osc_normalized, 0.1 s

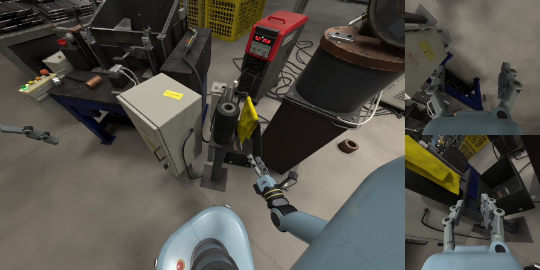R 224 -360 622, 90 -39 -22, -41 -56 -72, 37. L 501 241 858, 0 0 -100, 0 100 0, 104. Camera 133 -40 1160, 48 -32 -82, -55 -84 0

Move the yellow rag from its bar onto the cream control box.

[0.027, 0.024, 0.034, -0.112, -0.006, -0.002, 0.28, 0.000, 0.000, 0.000, 0.000, 0.000, 0.000, -1.00]
